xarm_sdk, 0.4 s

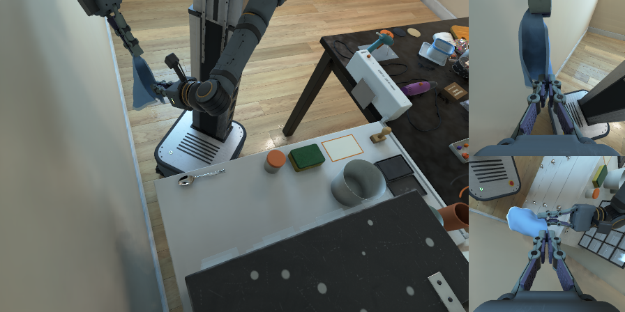R 248 -76 995, 10 58 -81, 18 79 59, 3. L 256 -18 898, -19 -85 -49, -98 22 0, 4. Camera 655 334 1450, -48 -10 -87, -42 90 13
right.set_servo_cartesian([248.2, -76.2, 995.5, 143.7, -1.5, 167.9])
right.set_gripper_position(23)
left.set_servo_cartesian([255.9, -18.0, 898.2, 180.0, -60.7, -102.7])
left.set_gripper_position(32)

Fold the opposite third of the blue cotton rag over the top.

right.set_servo_cartesian([249.8, -66.9, 993.2, 140.7, -7.2, 160.9])
right.set_gripper_position(38)
left.set_servo_cartesian([259.8, -2.6, 899.7, 180.9, -56.5, -103.5])
left.set_gripper_position(50)
